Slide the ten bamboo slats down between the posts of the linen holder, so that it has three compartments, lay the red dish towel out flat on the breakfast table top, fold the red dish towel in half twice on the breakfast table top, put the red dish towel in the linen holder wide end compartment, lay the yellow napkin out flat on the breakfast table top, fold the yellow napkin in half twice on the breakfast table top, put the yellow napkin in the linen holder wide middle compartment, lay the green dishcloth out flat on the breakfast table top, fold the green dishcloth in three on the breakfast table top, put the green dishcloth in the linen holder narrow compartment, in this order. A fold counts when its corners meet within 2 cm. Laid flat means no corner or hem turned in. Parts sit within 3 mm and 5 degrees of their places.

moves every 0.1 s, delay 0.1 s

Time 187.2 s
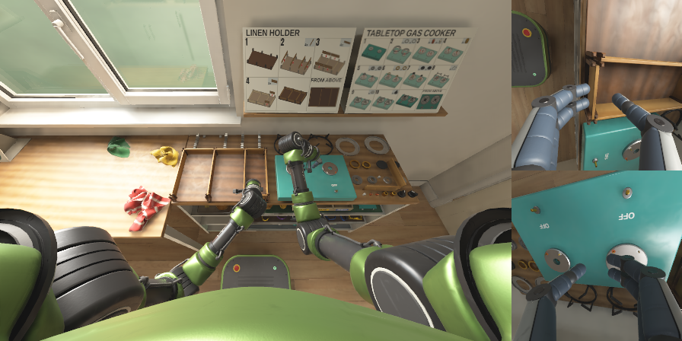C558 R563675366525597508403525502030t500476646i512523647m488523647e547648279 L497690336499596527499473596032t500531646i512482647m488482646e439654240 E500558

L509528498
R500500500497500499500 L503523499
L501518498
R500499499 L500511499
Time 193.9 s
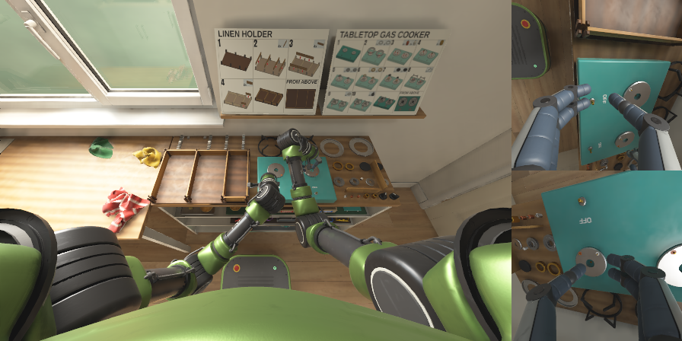C558 R564676366527596500404527500030t500476646i512523647m488523647e547646283 L512677337501596528504472596025t500526645i512483646m488483646e449654249 E500558

B506431501
B507429501
B508428500
B507428501
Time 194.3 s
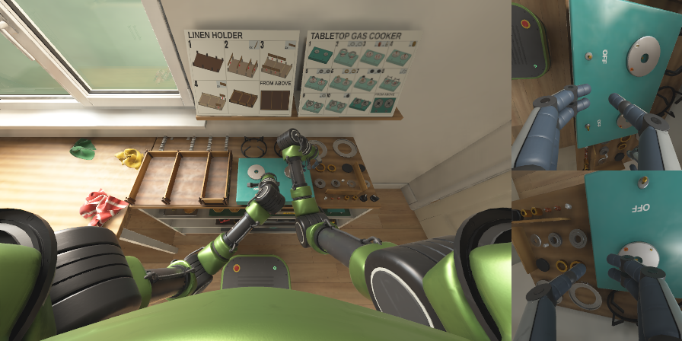C558 R564676366527596500404527500030t500476646i512523647m488523647e547646284 L512677337501596528504472596025t500526645i512483646m488483646e449654250 E500558

B507429501
B507431501
B507433500
B506437500
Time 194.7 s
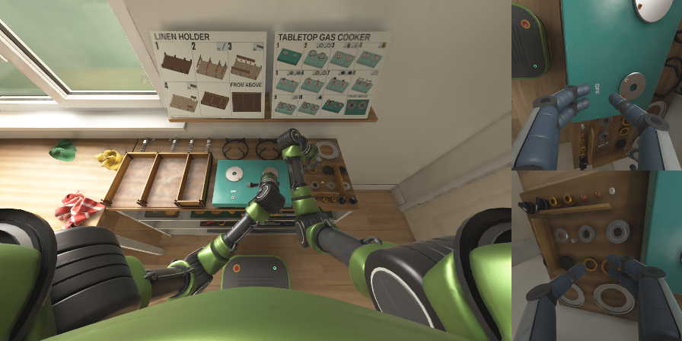C558 R564676366527596500404527500030t500476646i512523647m488523647e546646283 L511677337501596528504472596025t500526645i512483646m488483646e448654250 E500558

B505442501
B505447501
B505453501
B504460500
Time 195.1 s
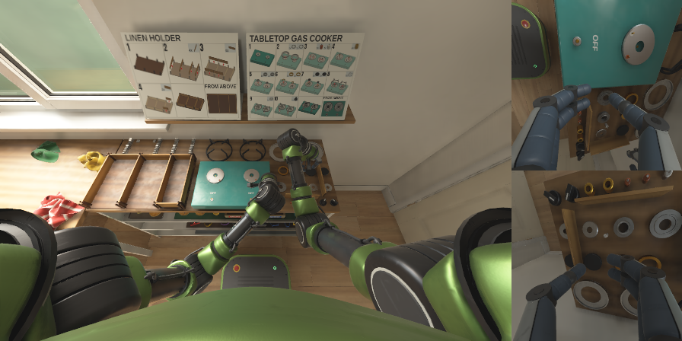C558 R563676366527596500404527500030t500476646i512523647m488523647e546646283 L511677336501596528504472596025t500526645i512483646m488483646e448654249 E500558

B503467500
B502475500
B502483500
B501491500
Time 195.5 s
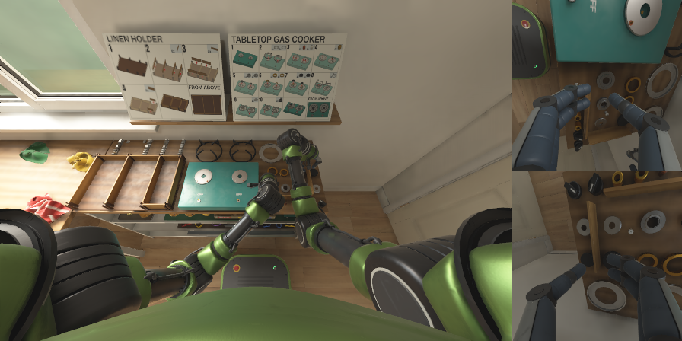C558 R563676366527596500404527500030t500476646i512523647m488523647e545646283 L511677336501596528504472596025t500526645i512483646m488483646e447654249 E500558

hold
hold
hold
hold
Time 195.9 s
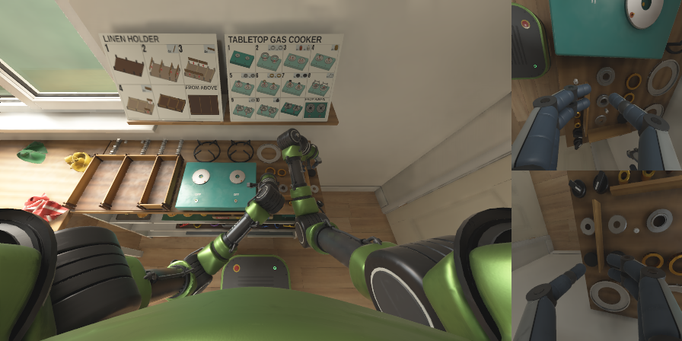C558 R564676366527596500404527500030t500476646i512523647m488523647e546646283 L511677337501596528504472596025t500526645i512483646m488483646e448654249 E500558

hold
R502504497
R502508494
R503514490
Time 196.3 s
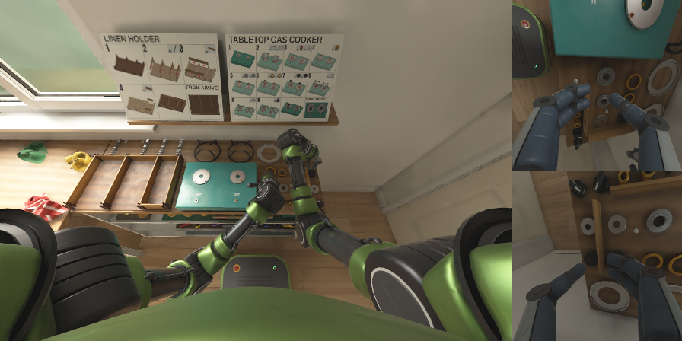C558 R564676366527596500404527500030t500476646i512523647m488523647e546646283 L511677337501596528504472596025t500526645i512483646m488483646e448654249 E500558

R504519487
R505523486
R506525486
R506527486
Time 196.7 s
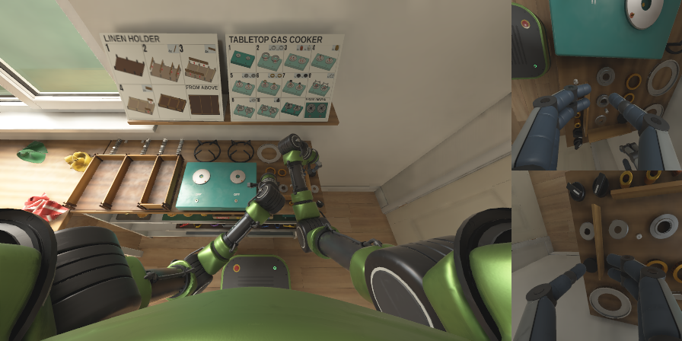C558 R565681363527596500404527500030t500476646i512523647m488523647e548648279 L512677337501596528504472596025t500526645i512483646m488483646e449654250 E500558

R506528487
R505529489
R504529492
R502531496
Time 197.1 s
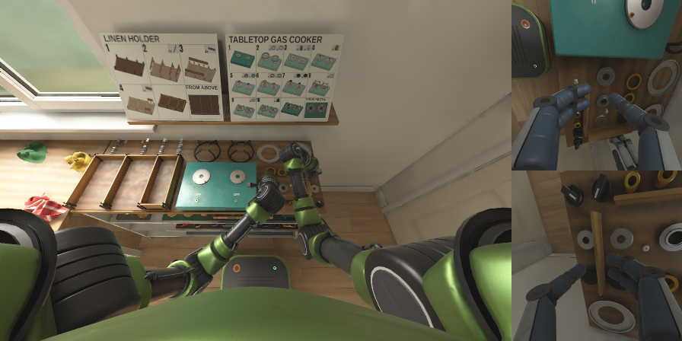C558 R567690359527596500404527500030t500476646i512523647m488523647e549650275 L511677337501596528504472596025t500526645i512483646m488483646e449654250 E500558

R501531499
R501527500
R500521500
R500513499501500500500
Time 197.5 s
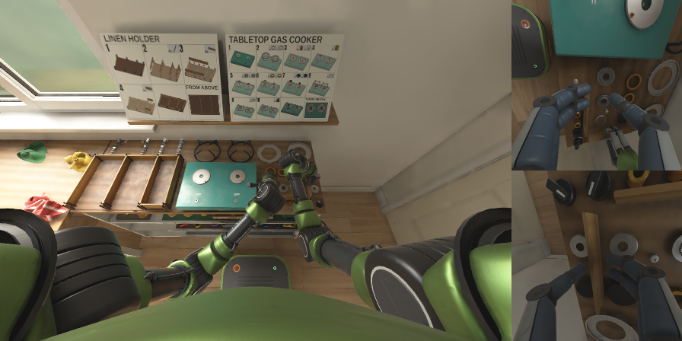C558 R568700359527596499404527500030t500476646i512523647m488523647e549650274 L511677337501596528504472596025t500526645i512483646m488483646e449654250 E500558

hold
hold
hold
hold
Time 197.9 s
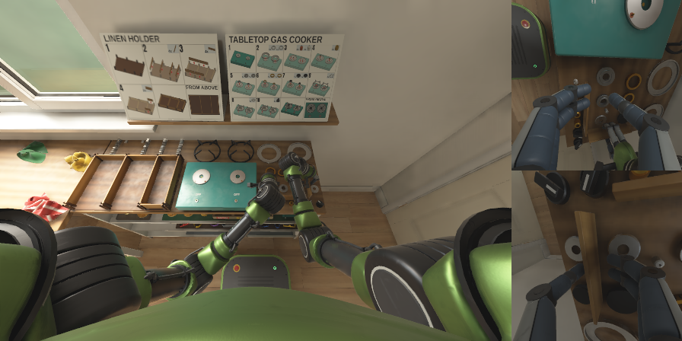C558 R568703358527596500404527500030t500476646i512523647m488523647e549650273 L511677337501596528504472596025t500526645i512483646m488483646e449654250 E500558

Rt500504500i500495501m500496501
hold
Ri500494500m500495501
Ri500493499m500494500
Ri500493499m500493499
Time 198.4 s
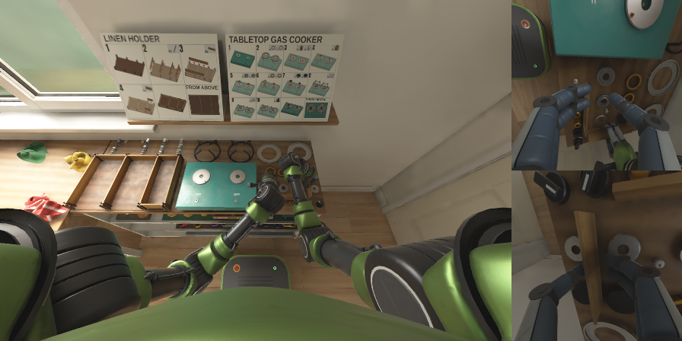C558 R568703358527596500404527500023t500479646i512518648m488520648e549650273 L511677337501596528504472596025t500526645i512483646m488483646e449654250 E500558

Ri500493499m500493499
Ri500493498m500493498
Ri500494498m500493498
Ri500496499m500494499
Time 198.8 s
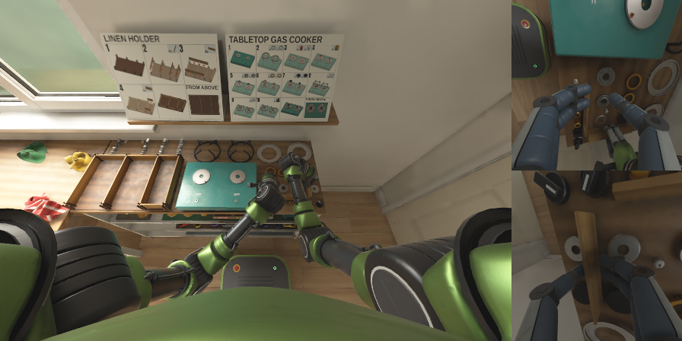C558 R568703358527596500404527500014t500480646i512510647m488512647e549650273 L511677337501596528504472596025t500526645i512483646m488483646e449654250 E500558

Rm500496499
hold
hold
Rt500505501i500494497m500494497
hold
